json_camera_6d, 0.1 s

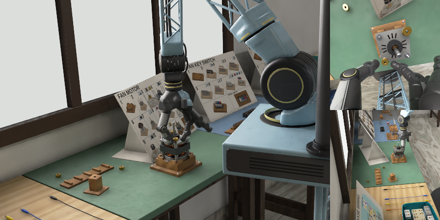R 42 97 1731, 6 96 27, 83 -20 52, 30, tips 0 -27 176, 30 124 157, 0 26 178, -30 123 159. Base. Camera 1524, -6 -96 -29
{"arm": {"position": [0.042, 0.097, 1.731], "rotation": [-0.551, -0.193, 0.812, 0.832, -0.202, 0.516], "gripper": 0.030, "thumb": [0.000, -0.027, 0.176], "index": [0.030, 0.124, 0.157], "middle": [0.000, 0.026, 0.178], "ring": [-0.030, 0.123, 0.159]}, "base": [0.000, 0.000, 0.000]}

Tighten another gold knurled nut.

{"arm": {"position": [0.039, 0.095, 1.737], "rotation": [-0.681, -0.172, 0.711, 0.730, -0.226, 0.645], "gripper": 0.029, "thumb": [0.000, -0.027, 0.176], "index": [0.030, 0.124, 0.157], "middle": [0.000, 0.025, 0.178], "ring": [-0.030, 0.125, 0.156]}, "base": [0.000, 0.000, 0.000]}
